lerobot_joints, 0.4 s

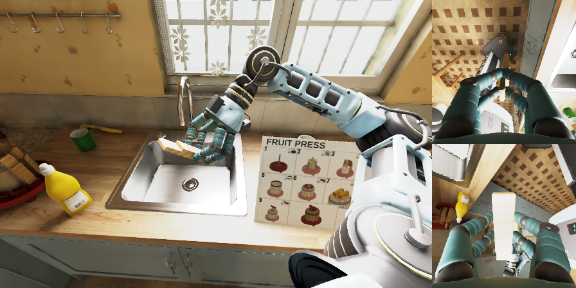R joints 87 78 -64 119 -47 78 44, 383 -174 1239, 0 70 -71, -100 -1 -1, 25, tips 19 -21 130, 19 21 130, -19 20 130, -19 -21 130. L joints 137 66 -106 124 -48 100 22, 314 208 1236, -15 -14 -98, 78 -62 -4, 0, tips 19 2 130, 19 -7 130, -19 -12 131, -19 7 130. Torso joints 792. Base. Head -34 40. Camera 124 -47 1502, 64 -43 -64, -56 -83 0
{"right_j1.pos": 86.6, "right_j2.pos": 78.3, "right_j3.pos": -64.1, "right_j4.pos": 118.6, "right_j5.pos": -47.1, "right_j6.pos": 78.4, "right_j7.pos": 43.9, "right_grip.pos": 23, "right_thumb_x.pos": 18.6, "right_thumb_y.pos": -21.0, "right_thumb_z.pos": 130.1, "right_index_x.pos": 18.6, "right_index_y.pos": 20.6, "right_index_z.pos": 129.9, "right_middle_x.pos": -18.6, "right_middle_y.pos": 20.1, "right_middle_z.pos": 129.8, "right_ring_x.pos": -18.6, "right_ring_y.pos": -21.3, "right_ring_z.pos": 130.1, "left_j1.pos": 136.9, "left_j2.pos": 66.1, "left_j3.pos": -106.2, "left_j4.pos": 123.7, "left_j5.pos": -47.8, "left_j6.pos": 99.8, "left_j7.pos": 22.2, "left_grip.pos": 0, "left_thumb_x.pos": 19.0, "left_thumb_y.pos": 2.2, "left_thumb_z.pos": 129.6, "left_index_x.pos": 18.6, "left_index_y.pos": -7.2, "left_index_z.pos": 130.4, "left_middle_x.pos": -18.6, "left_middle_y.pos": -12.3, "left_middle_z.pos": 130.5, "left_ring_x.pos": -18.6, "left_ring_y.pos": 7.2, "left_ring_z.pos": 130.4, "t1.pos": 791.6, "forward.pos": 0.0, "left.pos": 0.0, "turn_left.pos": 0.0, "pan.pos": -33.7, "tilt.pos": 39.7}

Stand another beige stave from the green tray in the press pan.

{"right_j1.pos": 86.6, "right_j2.pos": 78.2, "right_j3.pos": -64.1, "right_j4.pos": 118.5, "right_j5.pos": -47.2, "right_j6.pos": 78.4, "right_j7.pos": 43.9, "right_grip.pos": 9, "right_thumb_x.pos": 18.6, "right_thumb_y.pos": -0.5, "right_thumb_z.pos": 122.7, "right_index_x.pos": 18.6, "right_index_y.pos": -14.0, "right_index_z.pos": 111.9, "right_middle_x.pos": -18.6, "right_middle_y.pos": -13.7, "right_middle_z.pos": 110.9, "right_ring_x.pos": -18.6, "right_ring_y.pos": 13.7, "right_ring_z.pos": 111.1, "left_j1.pos": 136.8, "left_j2.pos": 66.0, "left_j3.pos": -106.2, "left_j4.pos": 123.6, "left_j5.pos": -47.8, "left_j6.pos": 99.8, "left_j7.pos": 22.1, "left_grip.pos": 0, "left_thumb_x.pos": 18.8, "left_thumb_y.pos": -19.0, "left_thumb_z.pos": 115.1, "left_index_x.pos": 18.6, "left_index_y.pos": 25.0, "left_index_z.pos": 107.0, "left_middle_x.pos": -18.6, "left_middle_y.pos": 22.0, "left_middle_z.pos": 107.8, "left_ring_x.pos": -18.6, "left_ring_y.pos": -25.5, "left_ring_z.pos": 106.4, "t1.pos": 791.6, "forward.pos": 5.7, "left.pos": 8.3, "turn_left.pos": 0.0, "pan.pos": -33.7, "tilt.pos": 39.7}
